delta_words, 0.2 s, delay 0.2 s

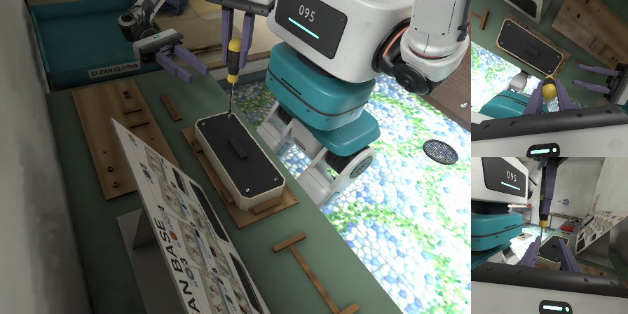R -59 439 668, 74 7 -67, -67 0 -74, 44. L 31 367 627, 1 100 1, -93 0 37, 29. Base. Camera 583, 7 74 67, 100 -9 0

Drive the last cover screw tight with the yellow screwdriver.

R right 0 close 1 L right 1 down 4 tipaway 0 close 28 B500500500
